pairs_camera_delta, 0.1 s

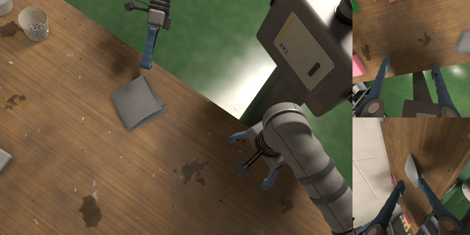R -92 -168 1323, -23 96 17, 2 -18 98, 40. L 186 107 1059, -11 35 93, -55 -80 24, 124. Camera 1261, 11 -35 -93

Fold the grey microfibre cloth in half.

R: position x=-4 y=-1 z=+11 rotation rx=-4.6 ry=-1.3 rz=+1.1 | L: position x=+0 y=+0 z=+0 rotation rx=-0.1 ry=+0.0 rz=+0.0
